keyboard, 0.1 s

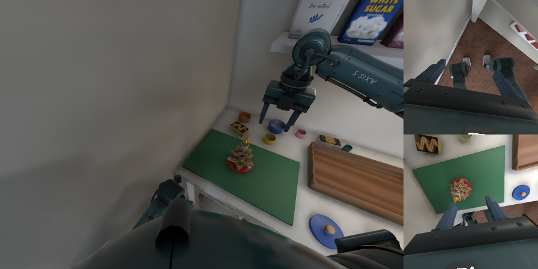R 229 286 341, -1 100 0, 87 1 -50, 66. L -84 601 164, 1 100 0, 98 -1 -21, 110. Base. Camera 1315, 0 70 71, 100 0 0

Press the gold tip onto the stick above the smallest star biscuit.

esc
